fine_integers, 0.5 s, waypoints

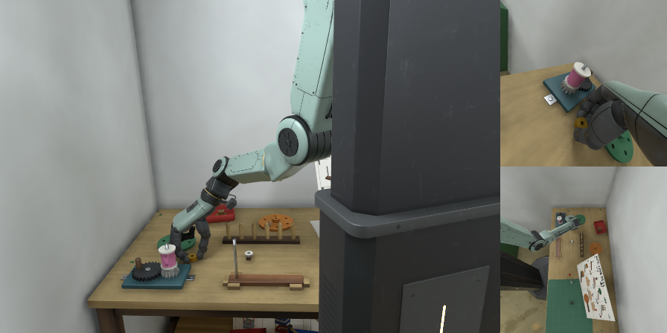R 448 270 780, 0 0 -100, 3 100 0, 20, tips 20 37 148, 31 76 149, 8 76 149, -13 49 77. Base. Camera -502 328 1321, 93 -24 -29, -26 -96 -5
44836,27007,77993,518,31403,-64,1991,2008,3669,14798,3062,7561,14934,774,7578,14938,-1328,4868,7696,0,0,0

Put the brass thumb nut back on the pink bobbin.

44554,27274,86119,-437,31414,-42,400,2178,6134,13923,2860,6275,14542,747,6263,14432,-1326,4970,7089,-5,0,-1
